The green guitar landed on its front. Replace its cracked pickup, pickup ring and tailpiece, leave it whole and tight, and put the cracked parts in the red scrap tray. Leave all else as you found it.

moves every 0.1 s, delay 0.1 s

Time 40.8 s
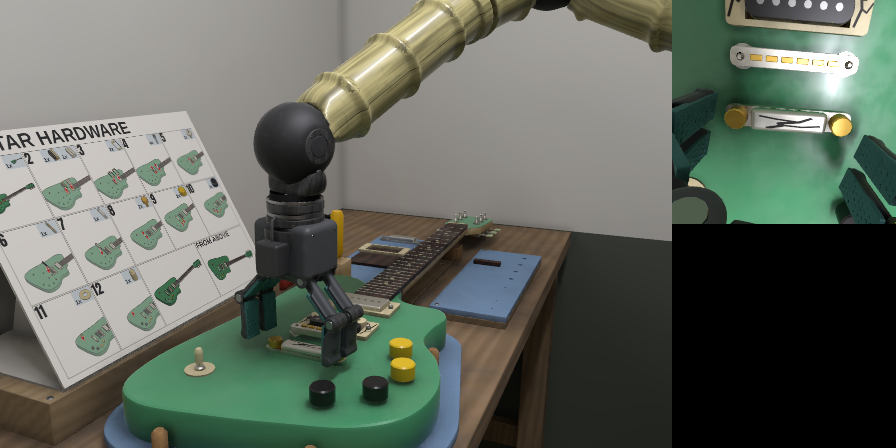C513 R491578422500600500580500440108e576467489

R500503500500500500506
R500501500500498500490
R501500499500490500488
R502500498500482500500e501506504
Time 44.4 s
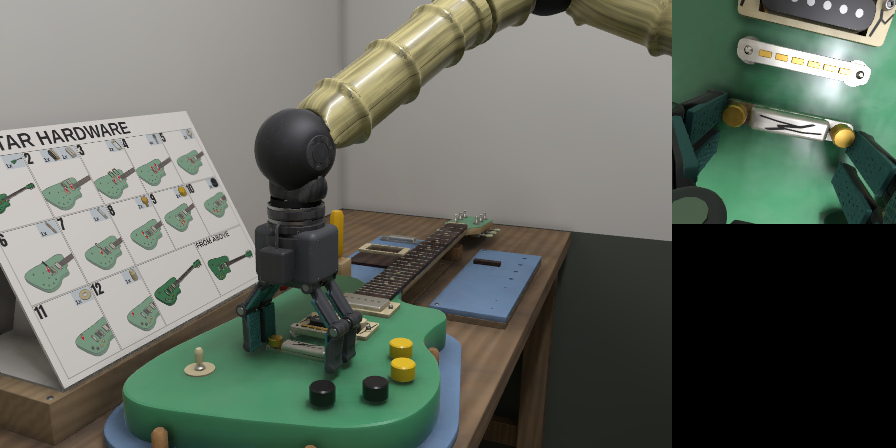C513 R492579421500600500591500459098e576469490

R502498499500481500505
R501499499500492500514
R498500500500513500507e499499498
R496501501500531500500
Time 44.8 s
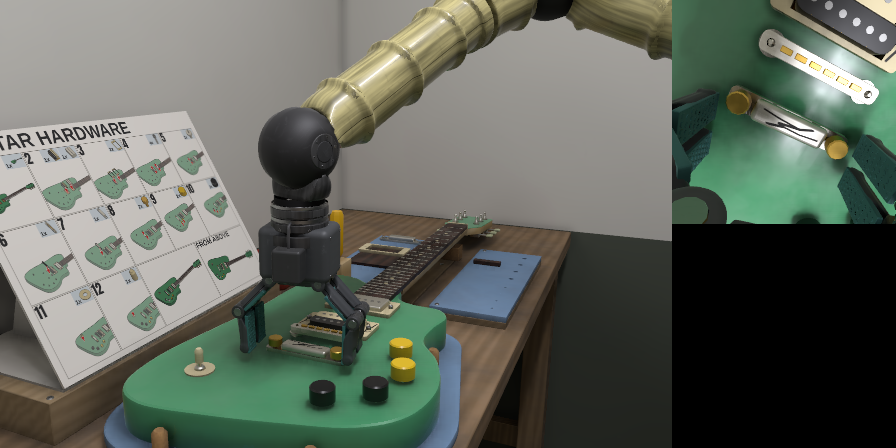C513 R492578421500600500594500467109e576469491

R497500501500528500500e497494494
R498499500500515500489
R500500499500498500500
R501500499500484500500
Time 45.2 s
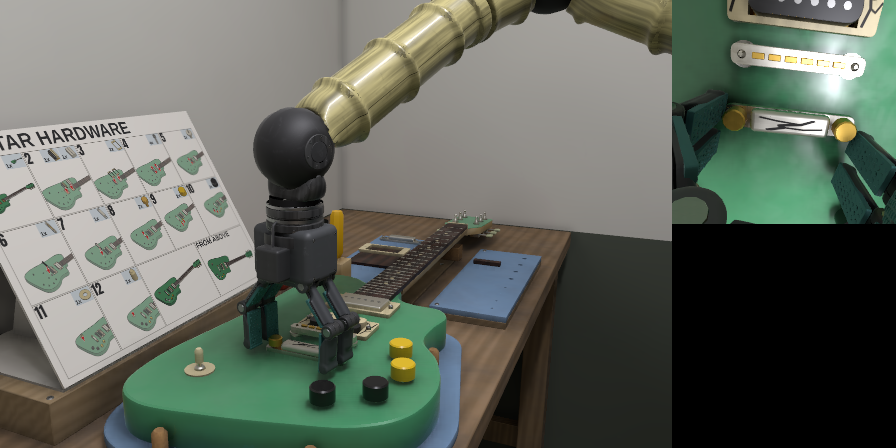C513 R491578422500600500584500445097e575468489

R503500499500476500500e501508505
R503500499500475500500
R502500499500481500505
R501501499500491500514
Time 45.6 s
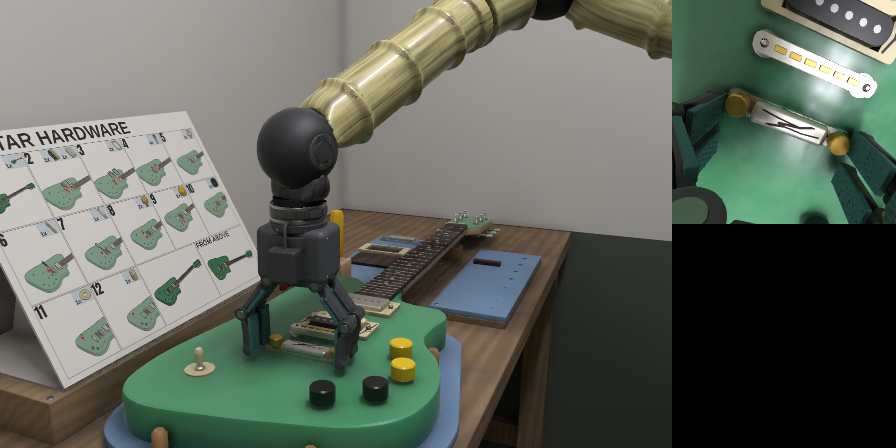C513 R492578421500600500596500473097e576470491

R498501500500513500507e499499498
R497501501500531500500
R497500501500528500500e498494495
R499499501500517500500
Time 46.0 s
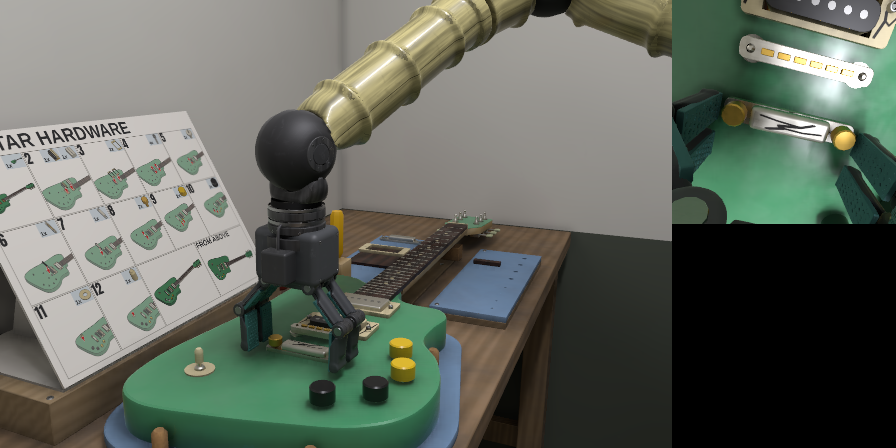C513 R491579421499600500584500446104e575468489

R500500501500508500500
hold
hold
R501499498500490500489
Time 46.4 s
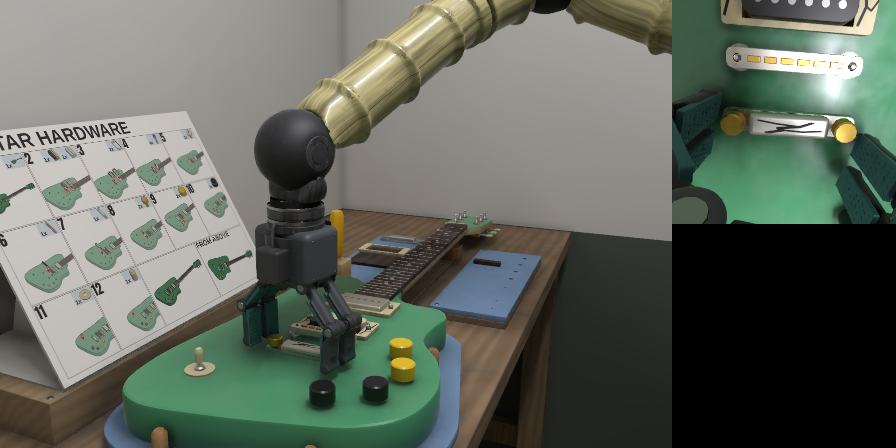C513 R491579422500600500580500440104e576467489

R502499498500480500500e501506504
R503500499500476500500
R503501499500476500500
R502501499500482500500e501506504
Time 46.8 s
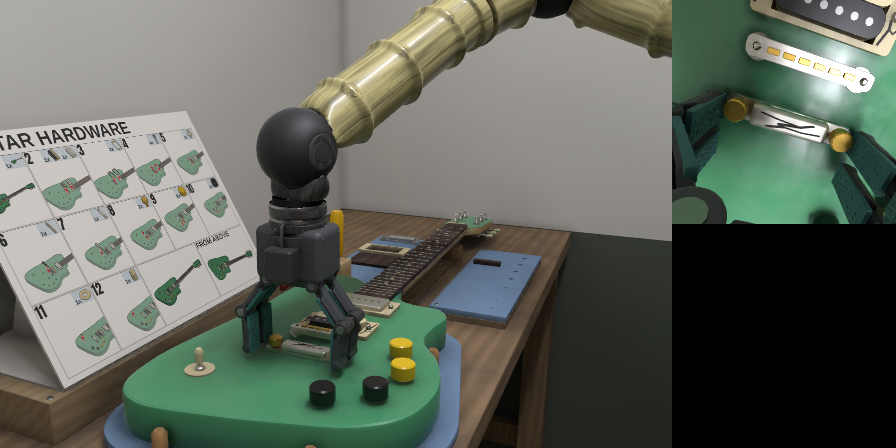C513 R492578421499600500595501468097e576469491

R501501500500492500507
R498501500500513500500
R496501501500531500500e497492493
R497499501500528500500e498495495
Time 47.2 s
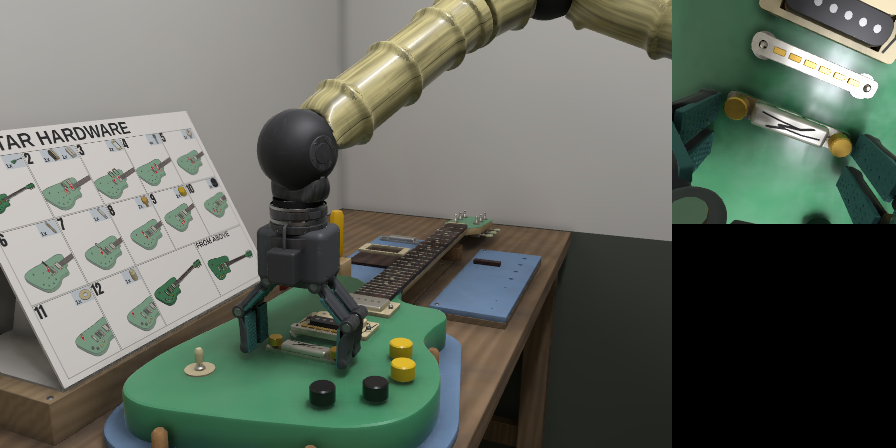C513 R492579421499600500589501454105e576468490

R499499501500515500488
R500500500500498500500
R501500499500484500500
R502500499500477500500e501507505
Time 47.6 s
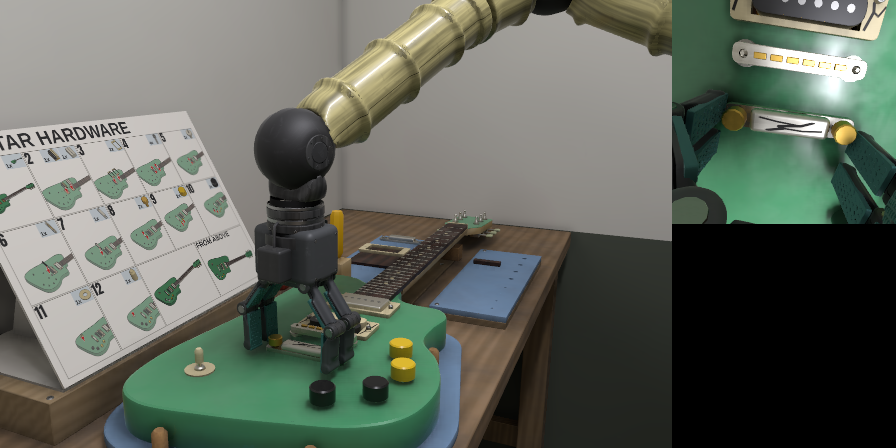C513 R492579421500600500587500451098e576468490

R503500499500475500500
R502499499500481500500
R500500499500491500514
R498500500500512500507e499499499
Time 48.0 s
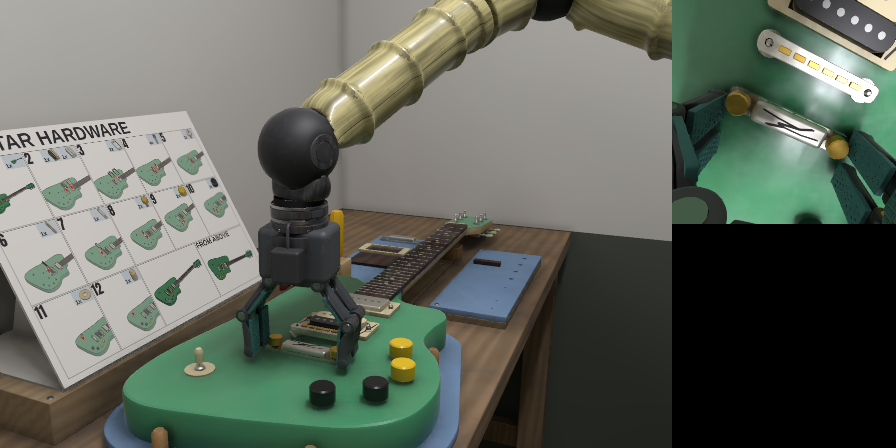C513 R493578421500600500597500475097e576470491

R496500502500531500500
R497500501500529500500e498494495
R498499500500517500495
R500500499500499500500
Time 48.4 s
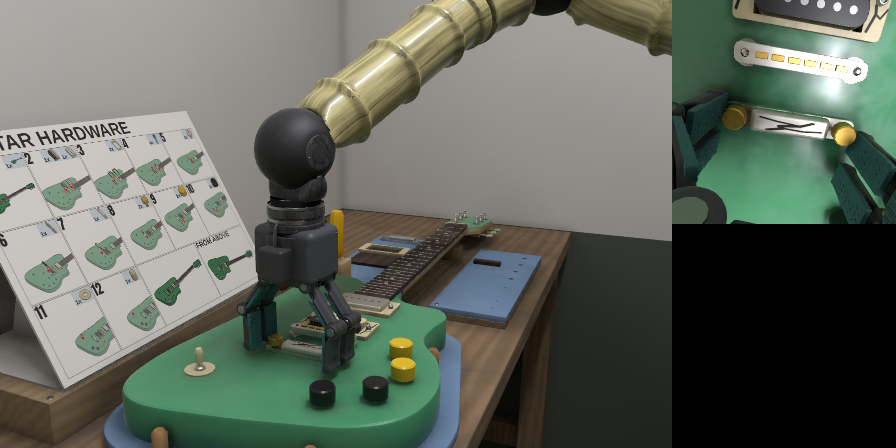C513 R491578422500600500582500443097e576468489

R502500499500485500500
R503500499500477500506e502507505
R503500499500475500500
R502500499500481500500
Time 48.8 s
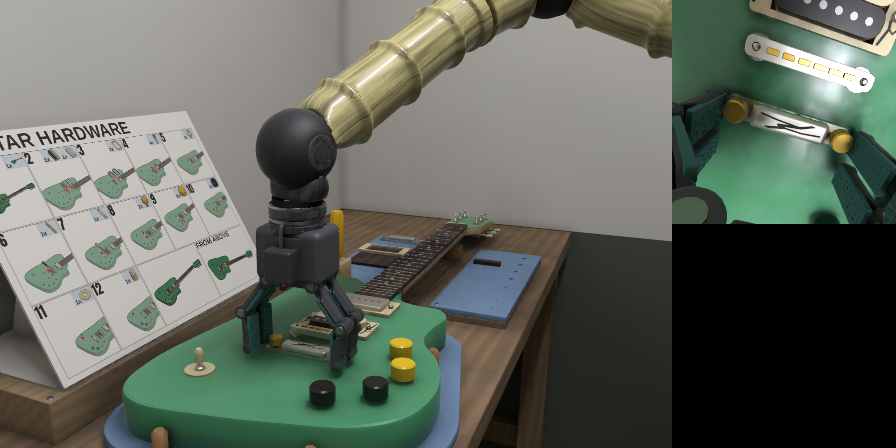C513 R492578421500600500595500468098e576470491

R501500499500492500514
R498500500500513500507e499499499
R496500501500531500500
R496500500500528500500e497494494
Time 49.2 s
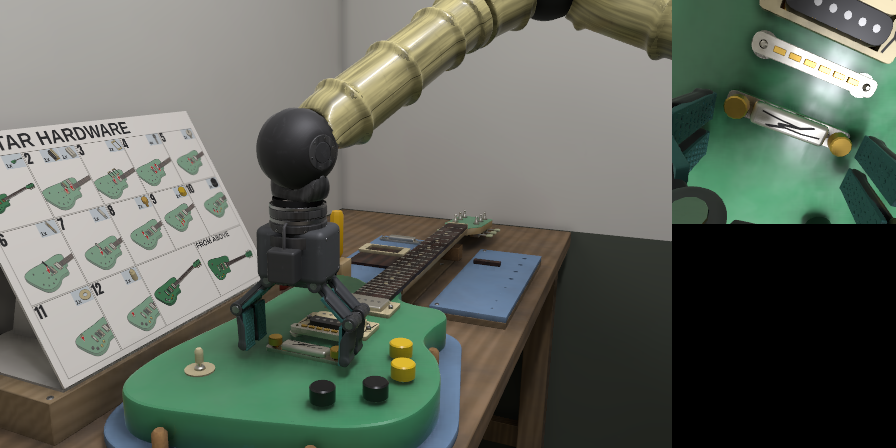C513 R492579422500600500589500454104e576469490

R498499499500515500489e498498497
R500500500500498500500
R502500499500484500500
R503500499500476500500e502506505
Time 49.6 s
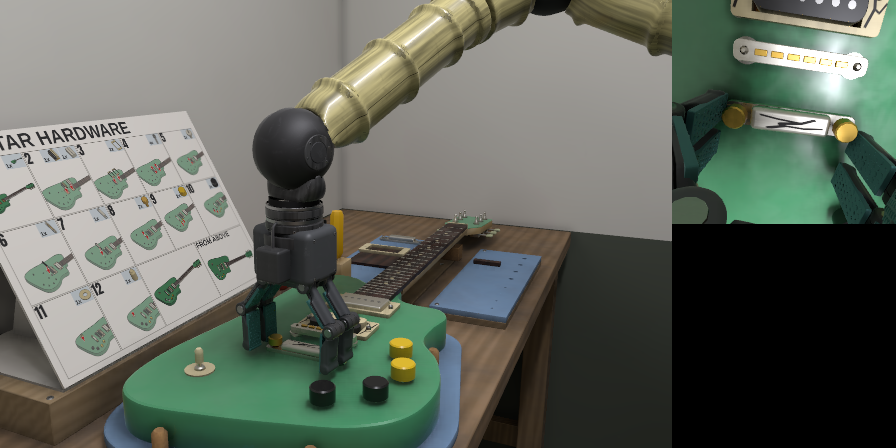C513 R492578421500600500587500451098e575468490

R503500499500475500500
R502500499500481500505
R501500500500492500514
R498501500500513500507e499500499
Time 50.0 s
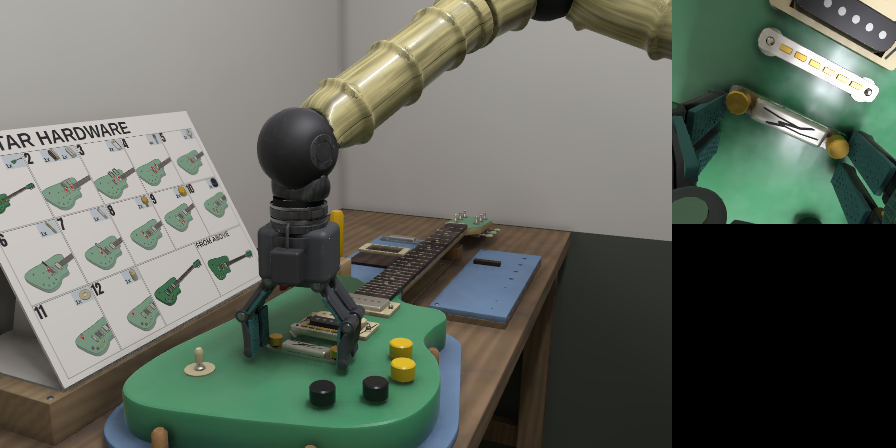C513 R492578421500600500597500475107e576470491

R497501501500531500500
R497500502500528500500
R498498501500515500490e499497498
R500499500500498500500
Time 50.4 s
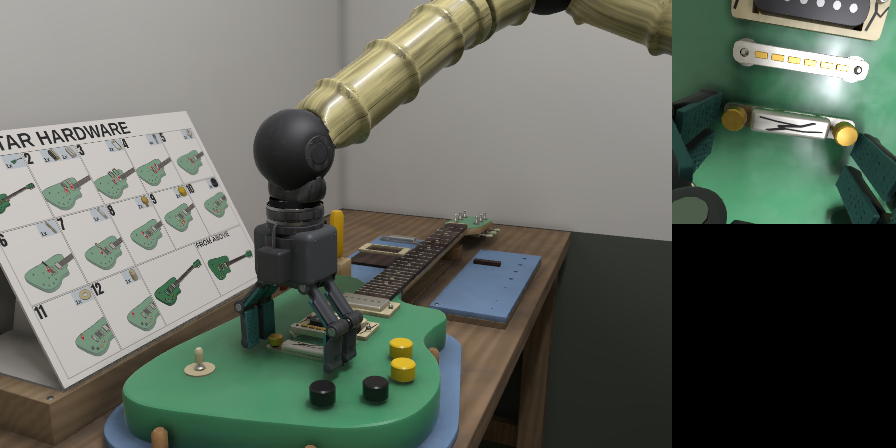C513 R491578422500600500582500443097e575468489

R502500499500484500500
R503500498500476500500e502507505
R502500498500475500500
R502500499500481500505
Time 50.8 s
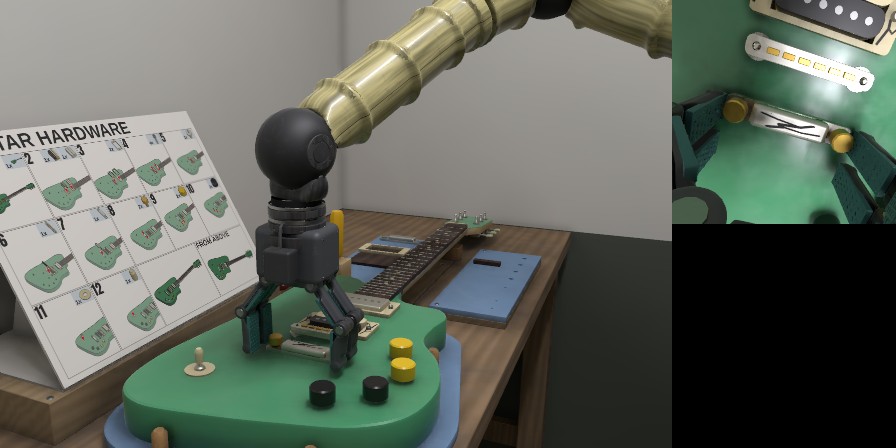C513 R492578421500600500595500468098e576470491

R501501500500491500514
R499501500500513500507e499499499
R497502502500531500500
R497500501500528500500
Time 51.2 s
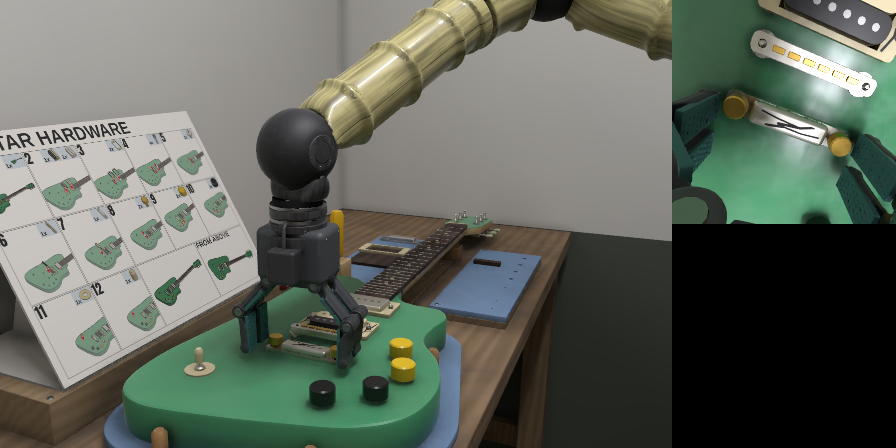C513 R492579422500600500589500454104e576469490

R498499499500515500489e499497497
R500499499500498500500
R503501499500484500500
R503501499500476500500e501507505
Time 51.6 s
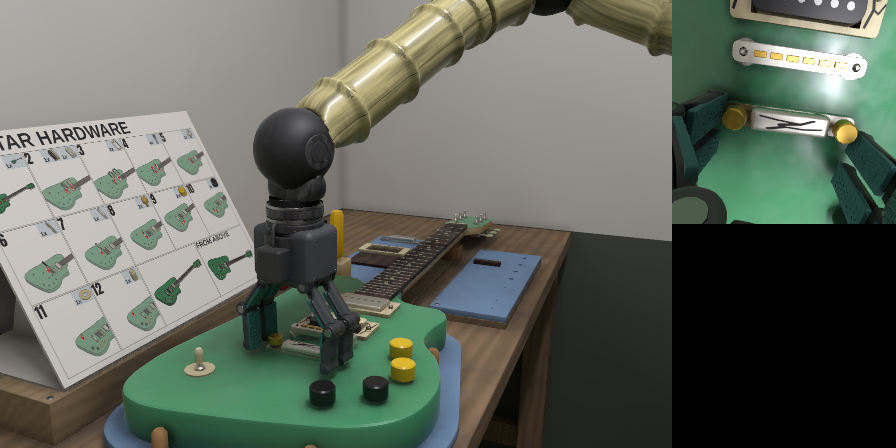C513 R492578421500600500587500451098e576468490

R503500498500475500500
R502500499500481500505
R501500500500491500514
R498500501500512500507e499500499
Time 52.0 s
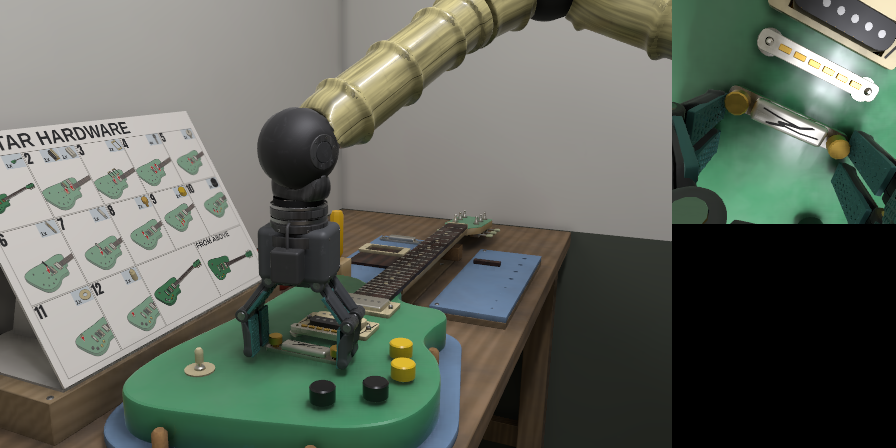C513 R493578421500600500597500475107e576470491

R496500501500531500500
R497500501500529500500
R499499501500517500500e500497498
R500499501500507500500
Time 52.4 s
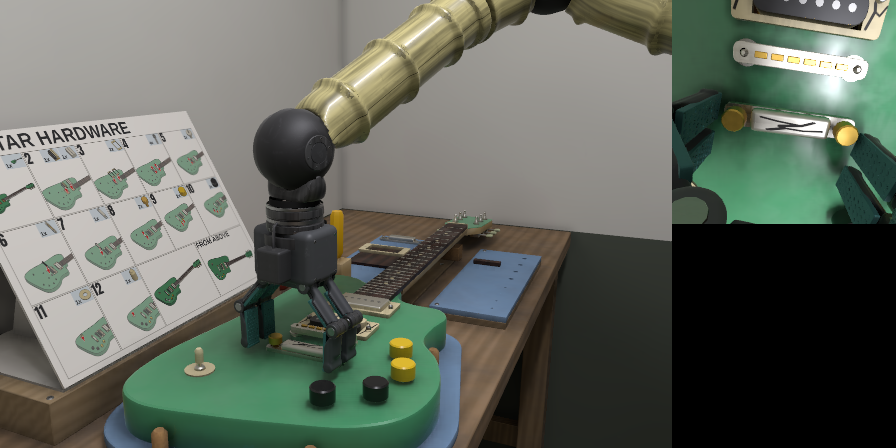C513 R491578422500600500581500442104e576468489

hold
hold
hold
R501500499500490500489
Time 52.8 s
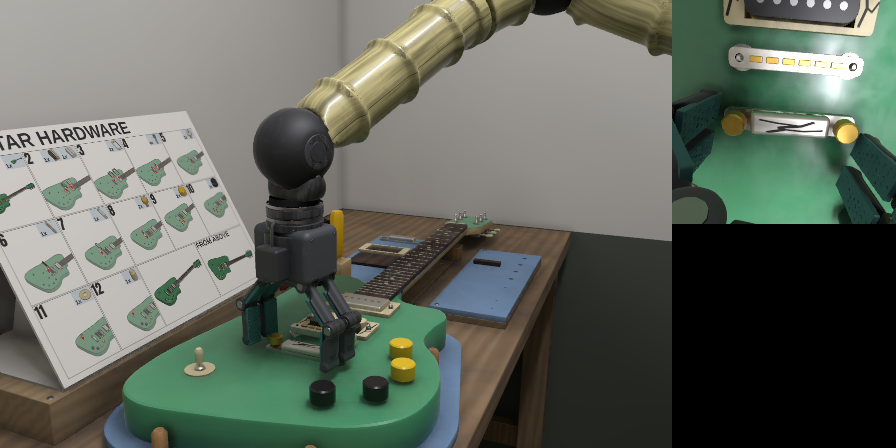C513 R491578422500600500580500440104e576468489

R502500498500480500500
R503501498500477500500e501507505
R503501498500477500500
R503501498500482500500
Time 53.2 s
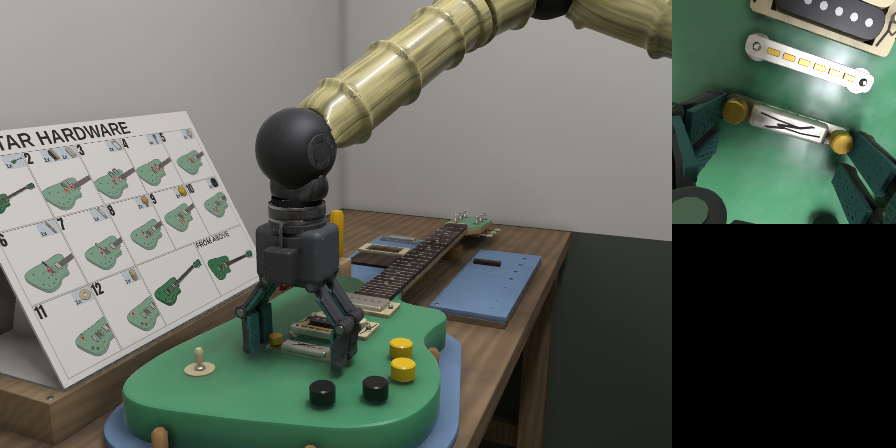C513 R492578421500600500595500468098e576470491

R502501499500492500506
R499501500500513500500e499499498
R497501501500531500500
R496500501500528500500e498494495
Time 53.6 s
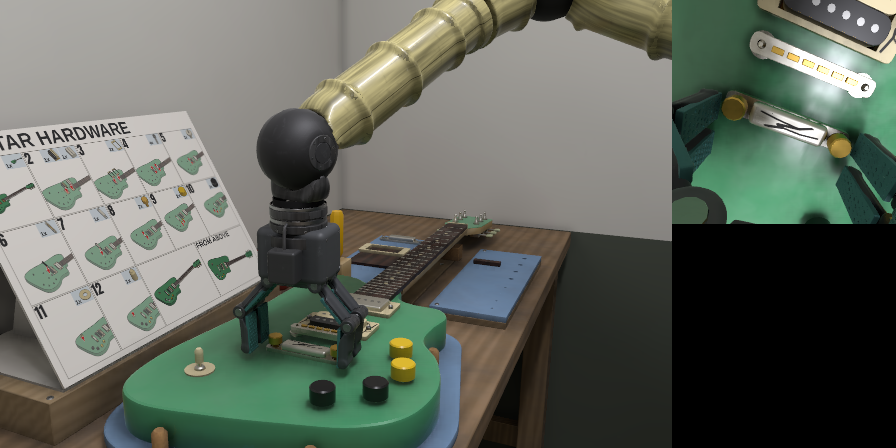C513 R492579422500600500589500454104e576469490

R498499500500515500489e499498498
R500500500500498500500
R501499499500484500500
R503500499500477500500e502507506
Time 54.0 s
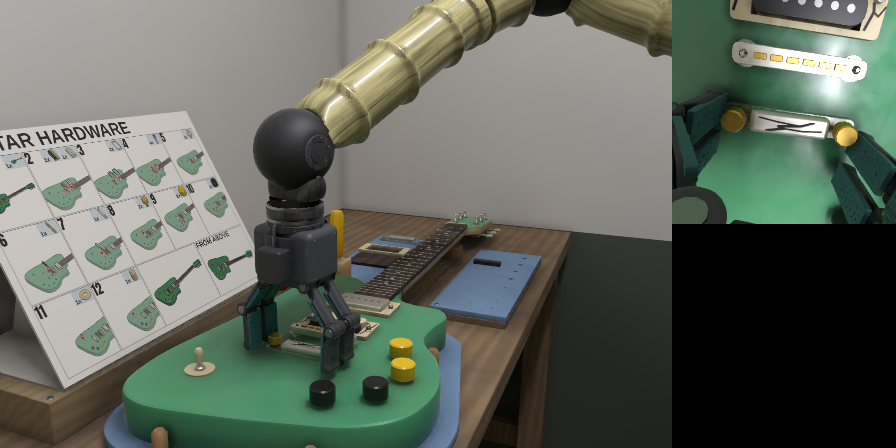C513 R492579422500600500587500451098e576469490

R503500499500475500500
R502500499500481500500
R501500499500491500514
R499501499500513500508e500499499
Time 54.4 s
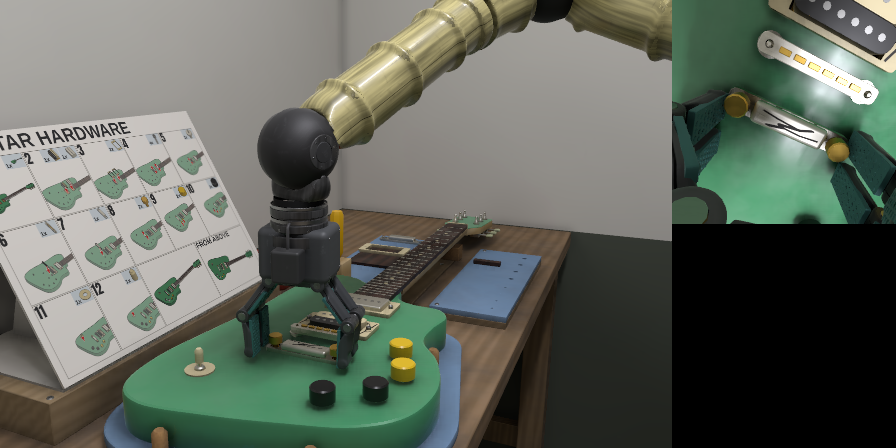C513 R493578421500600500597500475102e576470491

R497501501500531500500
R497500501500529500500
R498499500500516500489e499497498
R500499500500498500500
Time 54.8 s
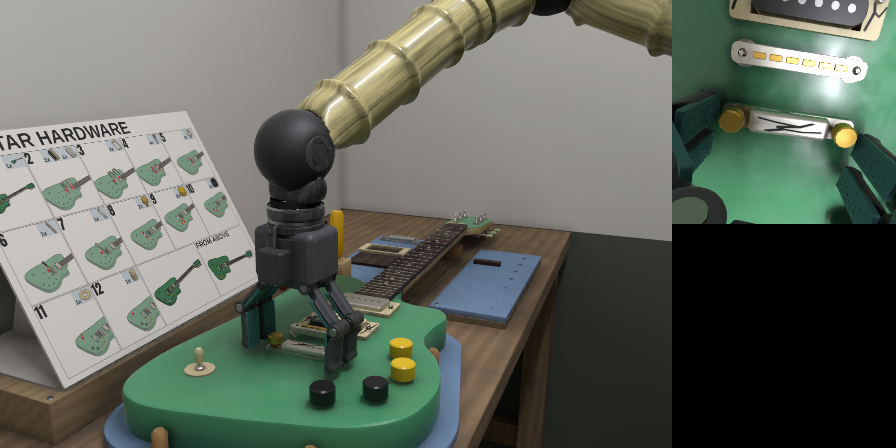C513 R491579422500600500582500442096e575468489

R503500499500483500500
R504500498500476500500
R503500497500476500500e502508506
R503500497500481500505
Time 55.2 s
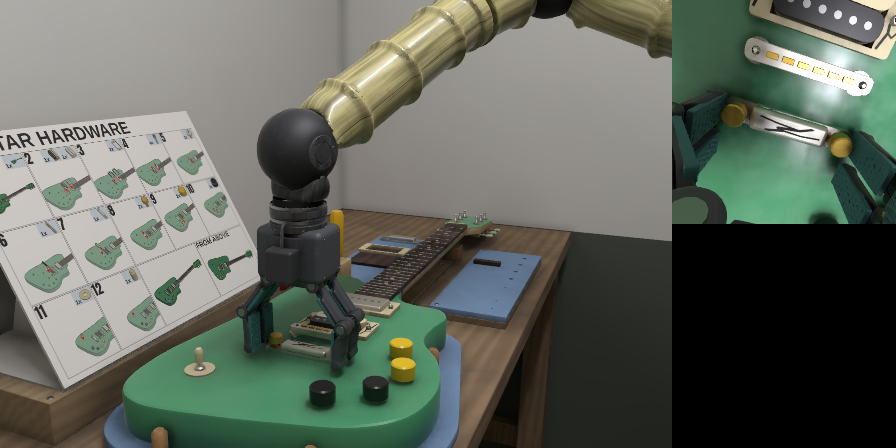C513 R492579421499600500595501468097e576470491

R502500499500492500514
R499501500500514500508
R496501500500531500500e497494494
R496500500500528500500
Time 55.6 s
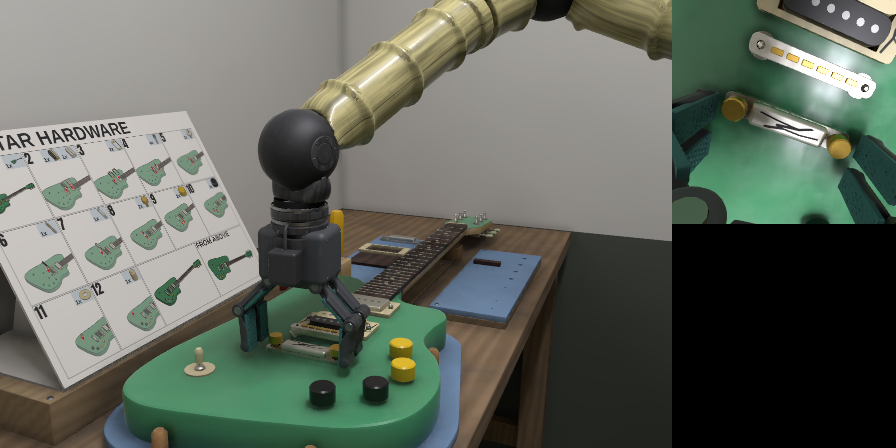C513 R492579421500600500589500454104e576469490

R498499501500517500500
R500499501500507500500
R500499500500502500500
hold
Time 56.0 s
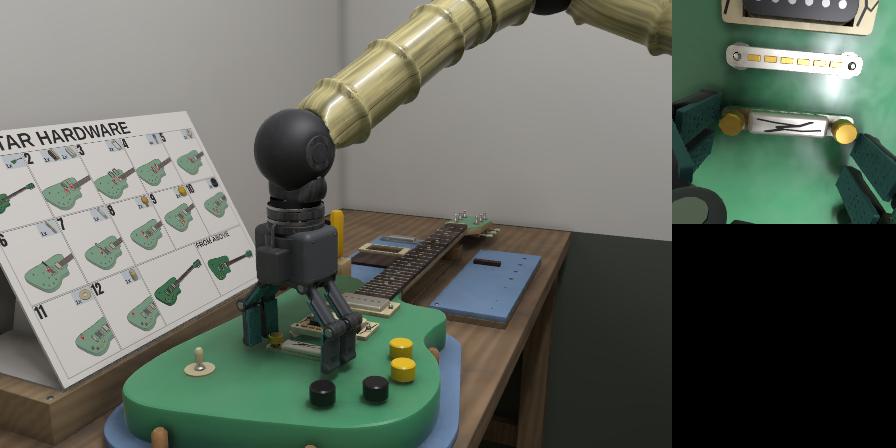C513 R491579422500600500580500440104e575468489

hold
R501489500
R500479500500503500483
R496476503500519500500e506487498
R492480507500536500464e503486494
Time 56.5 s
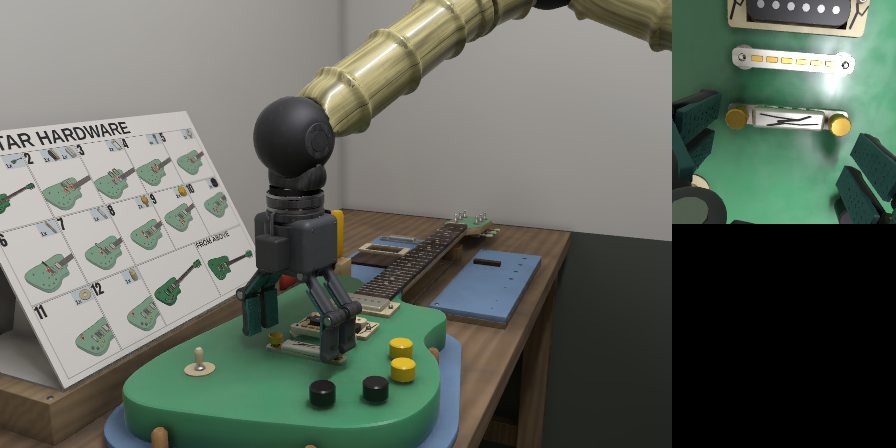C513 R491573422500600500577500436101e577464489

R489486510500546500500e501484491
R489491510500550500479e499484488
R488495511500552500500e497485487
R488499511500552500474e496487486
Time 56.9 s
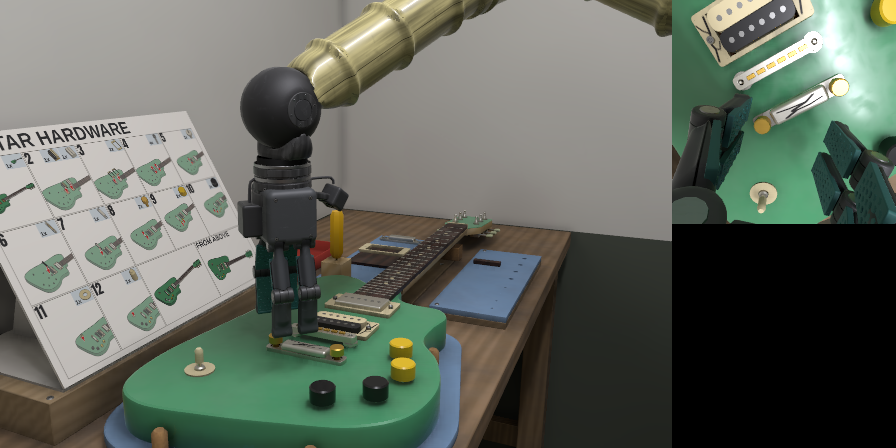C513 R486567426500600500517500401049e577457484

R487502512500551500500e494488485
R487506512500548500491e492491485
R490508509501532500500e492496489
R496511504501514500500
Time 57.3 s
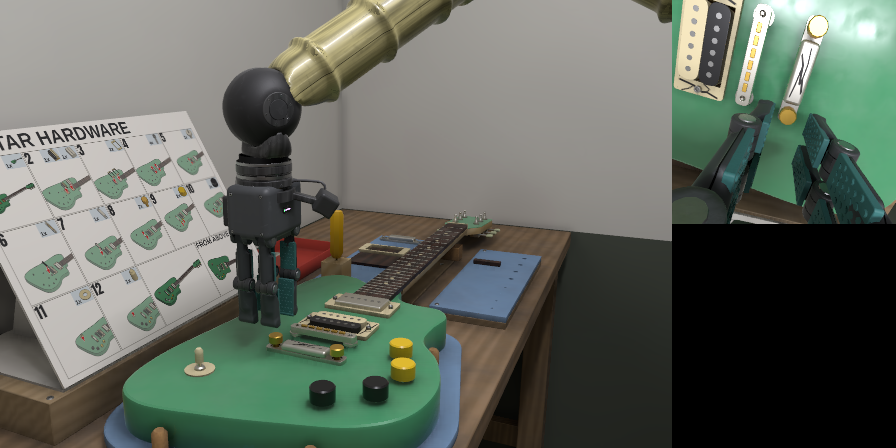C513 R481569431500600500446500416028e574454478

R499508502500505500500
hold
R500500499
hold
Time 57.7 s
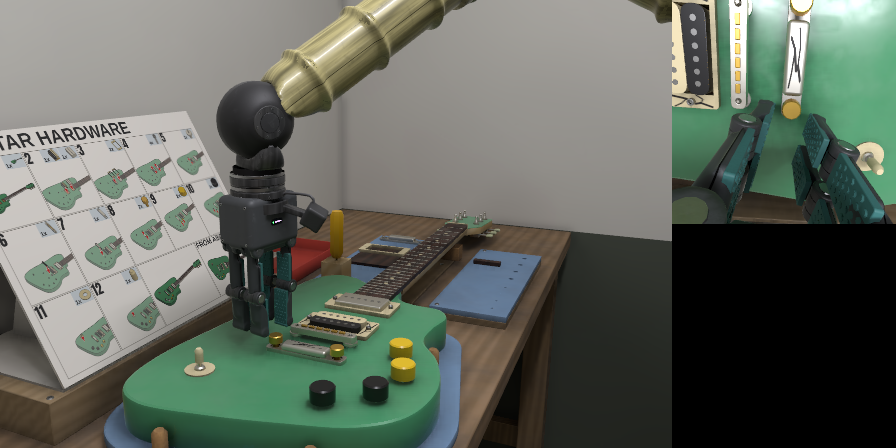C513 R480572432501600500440500420028e574454478

hold
hold
R500503500500500500496
R500506500
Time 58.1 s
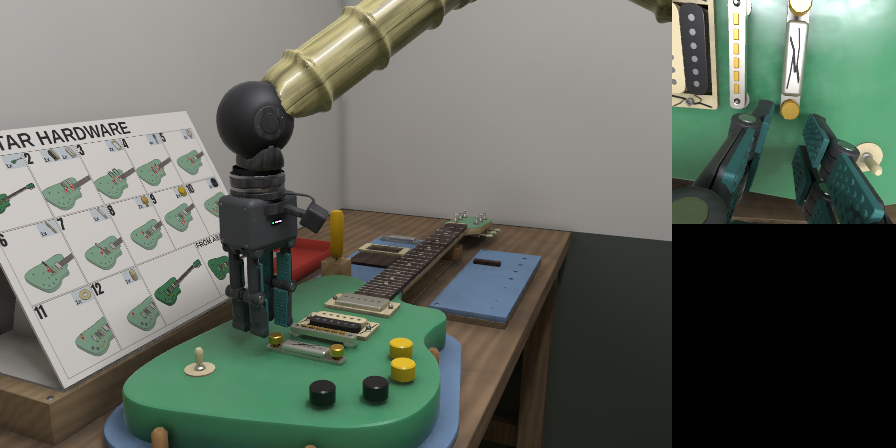C513 R480572432500600500440500420028e573455478

R500507500
R500506500
R500504500
R500502500500500500489
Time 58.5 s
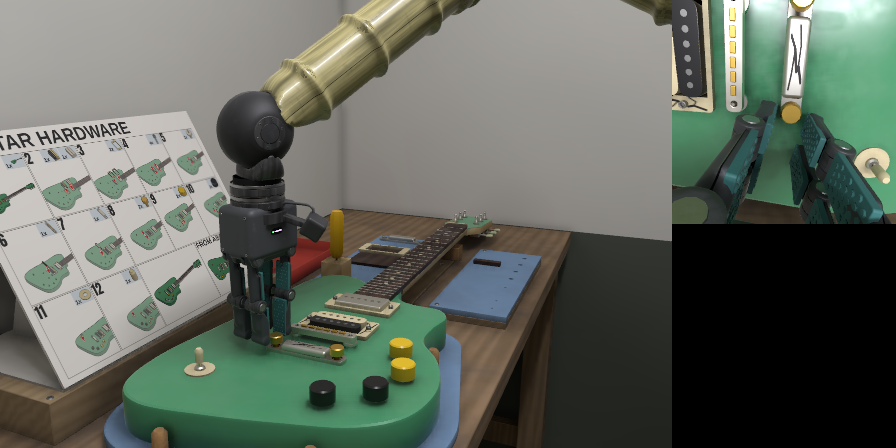C513 R480575432500600500440500420024e572456478

hold
hold
R500499500500500501495
hold
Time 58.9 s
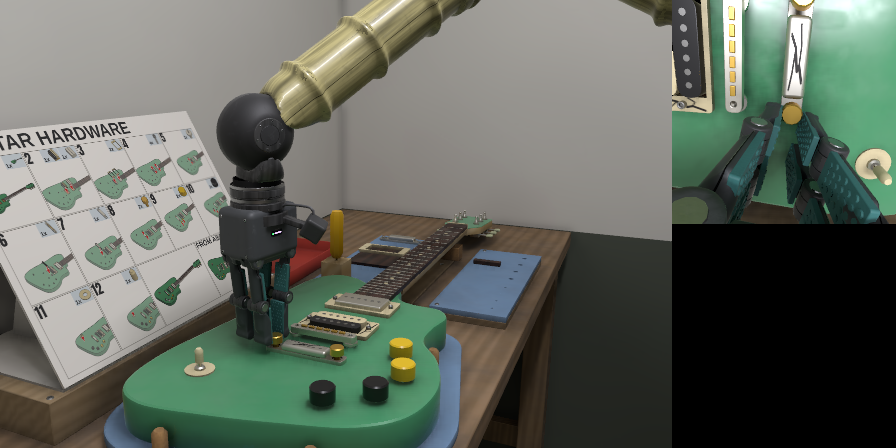C513 R480575432500600500440500420016e573456478

hold
R500500499500498500500
R498500497500488500500
R497499496500478500500e499510506
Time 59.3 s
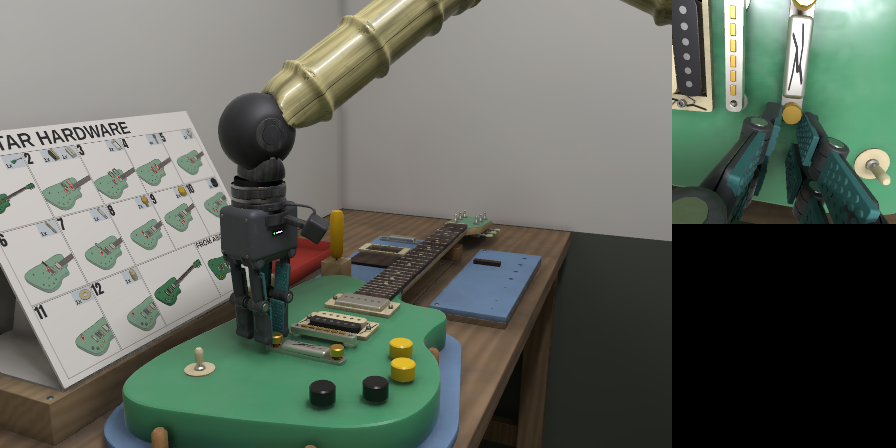C513 R480575432500600500447500415016e572456478

R498498495500474500500e499512507
R498497495500475500500e500509506
R499497497500484500500e500505504
R500499498
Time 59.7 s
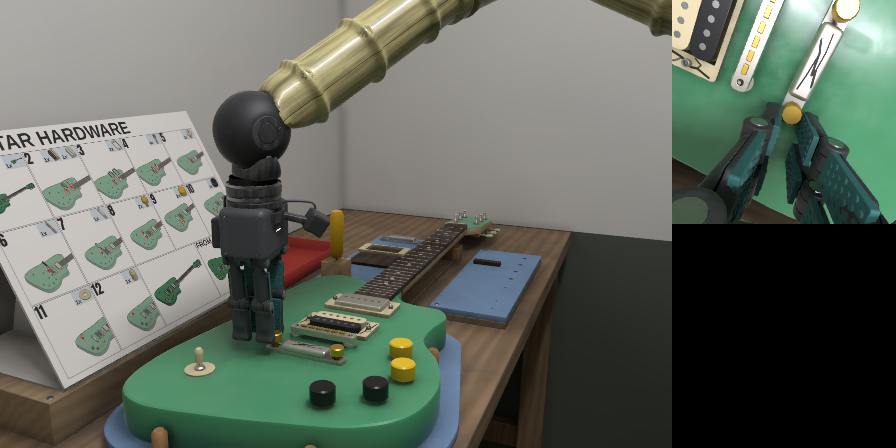C513 R479574430500600500478500403016e572460481

hold
hold
R500496500
R500491500
R502484502
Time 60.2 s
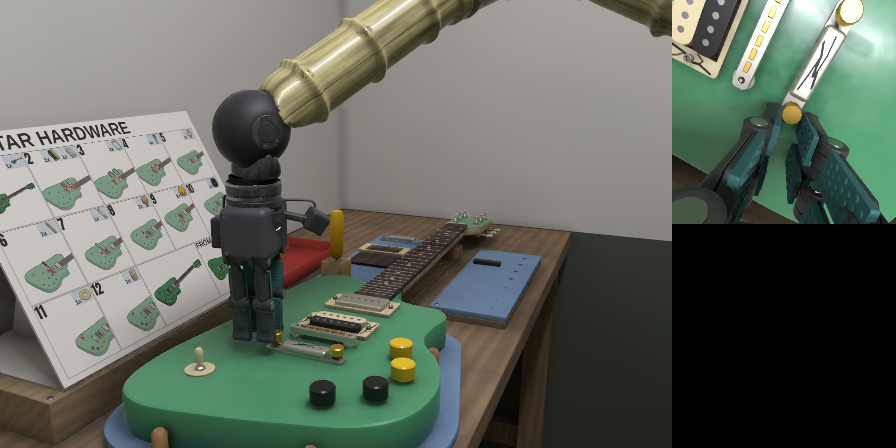C513 R479573430500600500478500402016e573459481

R507480506
R520482519e524490517
R532487532500501500500e535491527
R539493540500502500500e541493532
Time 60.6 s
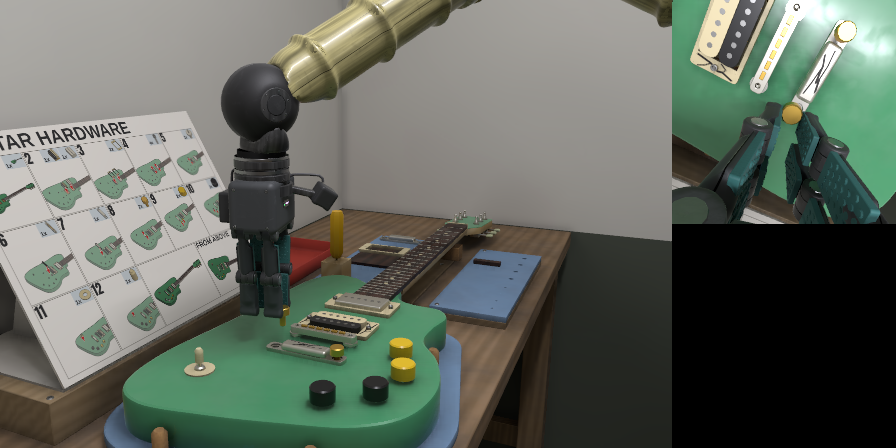C513 R485566436499600501478500403016e583454488

R542496540500502499500e543495531
R543498540500502499500e545497530
R544499541500503499500e547499529
R546499544500503499500e550502529
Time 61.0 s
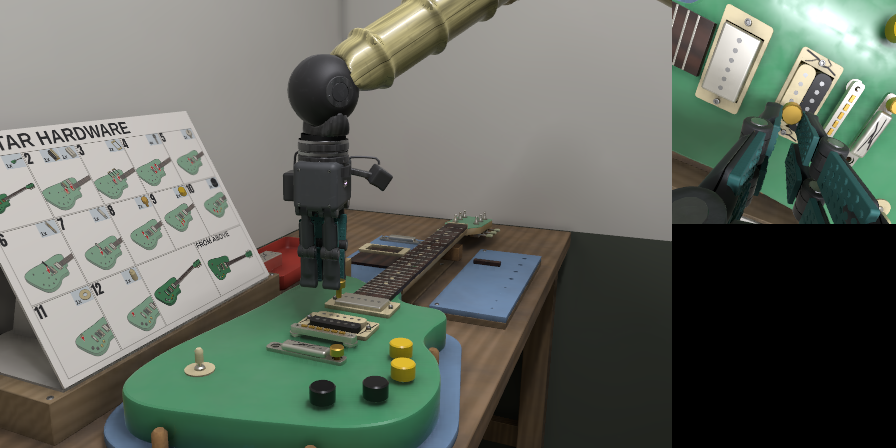C513 R502564454499600500475500403016e603453502

R546500546501503499500e552505528
R543501547501503499500e552508526
R541502546500503499500e551510524
R542501545500503499500e553512522
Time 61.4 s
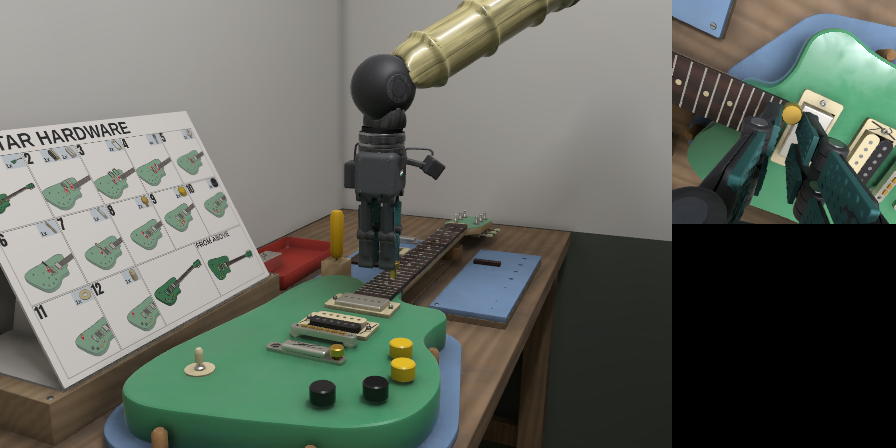C513 R521565475499600500470500404016e627456515

R544499545501503499500e556515520
R544499544501504499500e557518518
R543498544501504499500e557521516
R543498544501503499500e558526514
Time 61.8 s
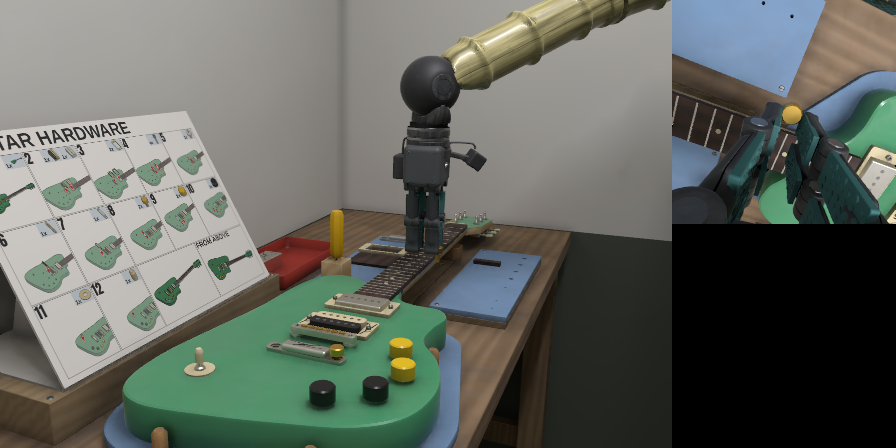C513 R540565495499600500465499406016e652465524

R544498546501503499500e559532512
R544499547501503499500e558538510
R542499546e554543507
R536500539501502498500e544544505
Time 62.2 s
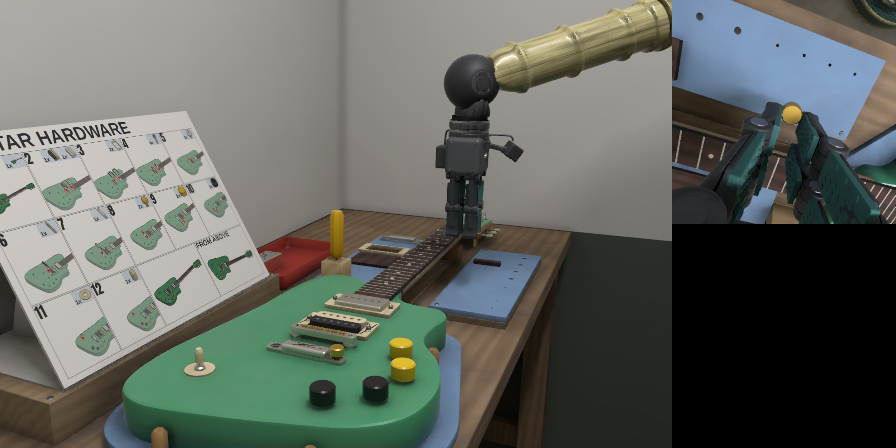C513 R558564515499600500462499408016e679483529

R528500530501502498500
R524499525
R522503521501501499500e523563502
R520508518
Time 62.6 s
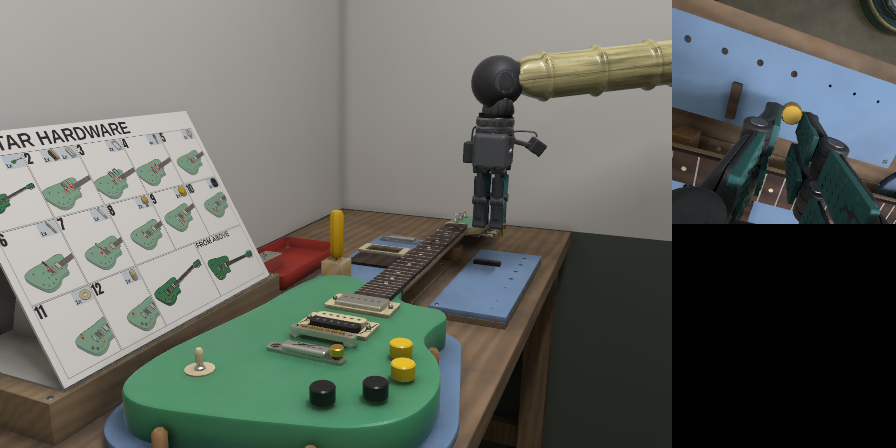C513 R570564529499600500460500408016e692507531

R518514517501502499500e513561497
R512521512e510534496
R507528505e505507498
R502524499e504498499
